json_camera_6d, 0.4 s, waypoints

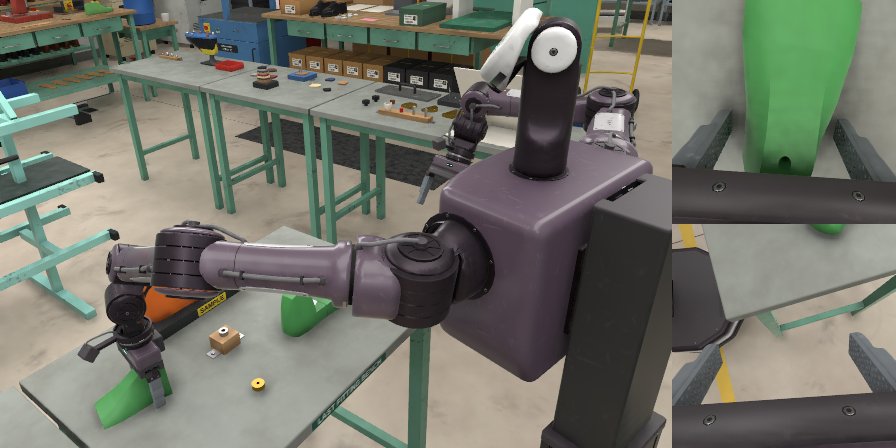R 258 -42 1422, -34 93 15, -64 -34 69, 110. L -370 322 1123, 4 88 48, -64 -34 69, 88. Base. Camera 820, -5 -87 -48
{"right": {"position": [0.258, -0.042, 1.422], "rotation": [-0.690, -0.143, -0.709, -0.637, -0.345, 0.690], "gripper": 0.110}, "left": {"position": [-0.370, 0.322, 1.123], "rotation": [-0.765, 0.338, -0.548, -0.643, -0.342, 0.686], "gripper": 0.088}, "base": [0.000, 0.000, 0.000]}

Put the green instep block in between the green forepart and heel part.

{"right": {"position": [0.258, -0.042, 1.422], "rotation": [-0.690, -0.144, -0.709, -0.637, -0.344, 0.690], "gripper": 0.110}, "left": {"position": [-0.369, 0.322, 1.123], "rotation": [-0.765, 0.338, -0.548, -0.643, -0.342, 0.685], "gripper": 0.050}, "base": [0.000, 0.000, 0.000]}
